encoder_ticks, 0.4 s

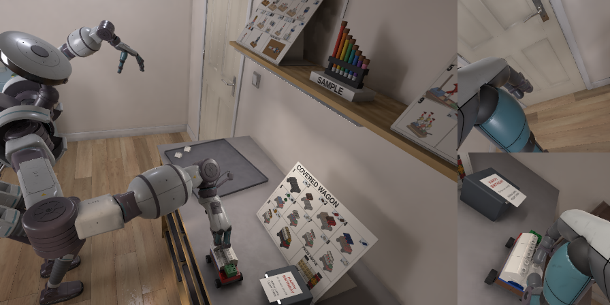R joints 140 85 -103 99 53 -104 105, 616 -745 99, 0 -6 -100, -11 -99 6, 7, tips 25 39 133, 27 78 136, 9 55 79. L joints 137 85 -66 118 83 -93 40, 600 481 329, 0 0 -100, -98 -18 0, 119, tips 21 14 152, 30 -130 154, 6 -130 154. Torso joints 285. Camera 269 -1279 866, 46 71 -53, 87 -47 11
3643,3020,881,3179,2646,866,3240,7,25,39,133,27,78,136,9,55,79,3606,3020,1300,3391,2987,989,2505,119,21,14,152,30,-130,154,6,-130,154,285

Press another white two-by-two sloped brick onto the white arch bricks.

3637,3021,879,3180,2646,872,3246,0,25,45,131,27,73,134,9,55,79,3606,3019,1300,3391,2986,989,2505,119,21,14,152,30,-130,154,6,-130,154,285
